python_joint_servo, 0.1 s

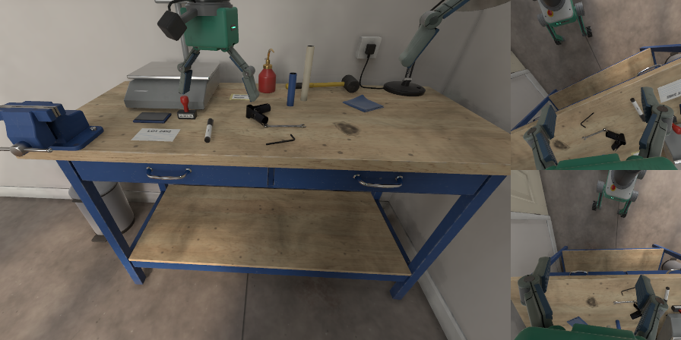R joints 167 -9 16 85 5 -80 16, 454 -127 1181, 0 0 -100, 0 100 0, 116. L joints 159 -2 10 90 -2 -69 11, 502 213 1100, 0 0 -100, 0 100 0, 116. Torso joints 230. Base. Head 17 37. Camera 122 26 1247, 76 23 -61, 29 -96 0
right.servo_j([2.914, -0.150, 0.273, 1.480, 0.080, -1.400, 0.287])
right.gripper.move(0.116)
left.servo_j([2.770, -0.036, 0.171, 1.565, -0.031, -1.202, 0.184])
left.gripper.move(0.116)
torso.move(0.230)
base.move(0.000, 0.000, 0.000)
head.move(0.295, 0.651)

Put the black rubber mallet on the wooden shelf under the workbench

right.servo_j([2.906, -0.150, 0.271, 1.473, 0.079, -1.402, 0.286])
left.servo_j([2.762, -0.036, 0.171, 1.557, -0.031, -1.206, 0.183])
base.move(0.029, -0.002, 0.014)
